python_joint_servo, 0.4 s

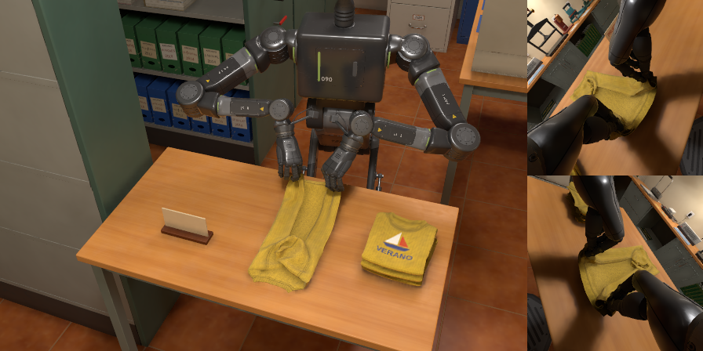R joints 61 50 -84 140 35 -79 65, 316 -111 78, -7 -3 -100, 90 42 -8, 0, tips 17 47 125, 23 55 127, 8 53 126, -13 47 122, -27 49 109. L joints 55 33 -75 128 39 -81 46, 339 21 78, -7 6 -100, -75 65 9, 0, tips 13 -57 121, 22 -51 126, 2 -52 126, -13 -48 122, -28 -49 109. Torso joints 306. Base. Camera 1717 157 1260, -75 -20 -64, -22 98 -5
right.servo_j([1.071, 0.881, -1.473, 2.446, 0.605, -1.372, 1.142])
right.gripper.move(0.000)
right.move_thumb(0.017, 0.047, 0.125)
right.move_index(0.023, 0.055, 0.127)
right.move_middle(0.008, 0.053, 0.126)
right.move_ring(-0.013, 0.047, 0.122)
right.move_little(-0.027, 0.049, 0.109)
left.servo_j([0.966, 0.573, -1.301, 2.232, 0.686, -1.414, 0.802])
left.gripper.move(0.000)
left.move_thumb(0.013, -0.057, 0.121)
left.move_index(0.022, -0.051, 0.126)
left.move_middle(0.002, -0.052, 0.126)
left.move_ring(-0.013, -0.048, 0.122)
left.move_little(-0.028, -0.049, 0.109)
torso.move(0.306)
base.move(0.000, 0.000, 0.000)

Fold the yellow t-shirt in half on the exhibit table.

right.servo_j([1.077, 0.880, -1.468, 2.442, 0.621, -1.374, 1.137])
right.move_thumb(0.022, 0.092, 0.096)
right.move_index(0.018, 0.025, 0.112)
right.move_middle(0.005, 0.039, 0.118)
right.move_ring(-0.013, 0.048, 0.122)
left.servo_j([0.974, 0.566, -1.300, 2.229, 0.694, -1.426, 0.802])
left.move_thumb(0.022, -0.090, 0.097)
left.move_index(0.019, -0.025, 0.112)
left.move_middle(0.005, -0.038, 0.119)
left.move_ring(-0.013, -0.047, 0.122)
left.move_little(-0.028, -0.050, 0.109)
